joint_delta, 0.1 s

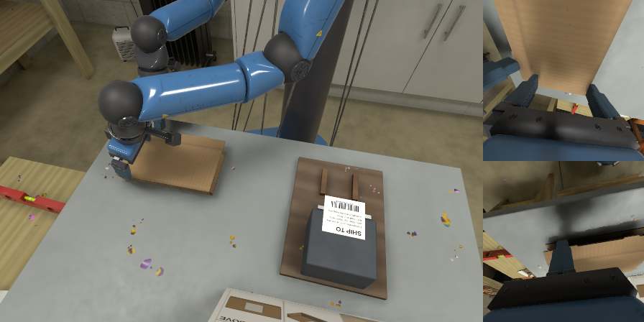R joints -27 -4 105 4 -81 -12, 432 -20 823, 27 21 -94, -62 78 0, 0. L joints -12 15 85 19 -92 -40, 527 43 842, 6 -35 -94, 82 55 -15, 94. Torso joints 709. Base. Camera 572 533 1385, -34 -47 -81, -79 62 -3

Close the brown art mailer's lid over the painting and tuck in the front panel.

R500503474502529498500 L505505475514498501499 T499 B500500500
